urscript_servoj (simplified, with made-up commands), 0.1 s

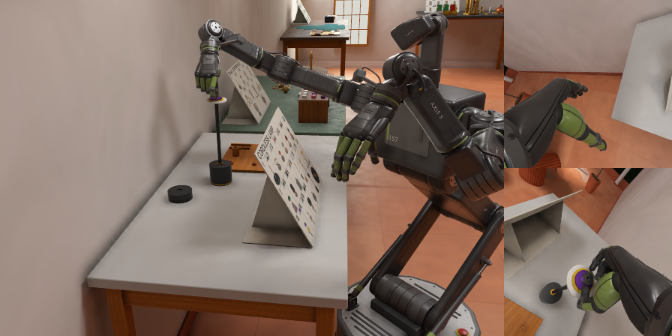R joints 117 57 -82 47 113 -101 -51, 502 -458 304, 0 1 -100, 63 78 1, 20, tips 17 23 106, 17 72 107, 6 44 74, -10 41 65, -22 40 59. L joints 87 30 -36 89 51 -115 33, 550 215 296, 0 0 -100, -100 0 0, 96, tips 15 12 123, 21 -106 124, 4 -106 125, -13 -107 122, -28 -104 102. Torso joints 283. Base. Camera 1267 873 708, -51 -76 -40, -82 57 -3
right: servoj([2.0414, 1.0013, -1.4373, 0.8204, 1.9715, -1.7696, -0.8832])
right: rq_move(202)
right: set_thumb([0.017, 0.023, 0.106])
right: set_index([0.017, 0.072, 0.107])
right: set_middle([0.006, 0.044, 0.074])
right: set_ring([-0.010, 0.041, 0.065])
right: set_little([-0.022, 0.040, 0.059])
left: servoj([1.5186, 0.5208, -0.6300, 1.5454, 0.8957, -2.0002, 0.5801])
left: rq_move(0)
left: set_thumb([0.015, 0.012, 0.123])
left: set_index([0.021, -0.106, 0.124])
left: set_middle([0.004, -0.106, 0.125])
left: set_ring([-0.013, -0.107, 0.122])
left: set_little([-0.028, -0.104, 0.102])
set_torso([0.283])
set_base([0.000, 0.000, 0.0000])

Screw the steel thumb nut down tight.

right: servoj([2.0337, 0.9754, -1.4276, 0.7639, 1.9811, -1.8119, -0.9656])
right: set_thumb([0.017, 0.022, 0.106])
right: set_index([0.016, 0.072, 0.107])
right: set_middle([0.006, 0.044, 0.073])
right: set_little([-0.021, 0.040, 0.059])
left: servoj([1.5192, 0.5208, -0.6294, 1.5480, 0.8965, -2.0025, 0.5820])
